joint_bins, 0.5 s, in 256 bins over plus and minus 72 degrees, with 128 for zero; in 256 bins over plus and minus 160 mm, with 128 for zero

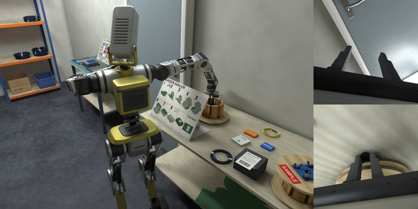R joints -6 98 -61 61 138 -56 155, 117 -682 816, -21 12 -97, -49 -87 0, 20. L joints 72 10 -79 114 3 -42 34, 406 -205 1169, 50 -87 0, 71 41 57, 62. Torso joints 437. Base. Camera -1095 320 1620, 81 -37 -46, -42 -91 -2

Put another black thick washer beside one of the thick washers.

129 134 127 130 130 125 127 0 128 128 128 128 128 128 128 145 128 128 128 128
